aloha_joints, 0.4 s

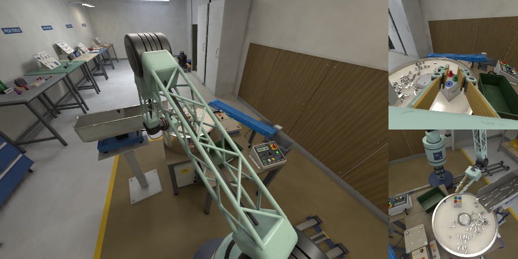R joints -21 56 103 -91 71 -13, 907 0 153, 46 -83 -31, -89 -44 -14, 29. Torso joints 155. Camera 62 189 769, 74 -20 -64, -26 -97 0
[-0.371, 0.982, 1.799, -1.585, 1.231, -0.234, 0.17, 0.155]

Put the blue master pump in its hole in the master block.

[-0.207, 0.855, 1.687, -1.023, 0.947, -0.387, 0.18, 0.155]
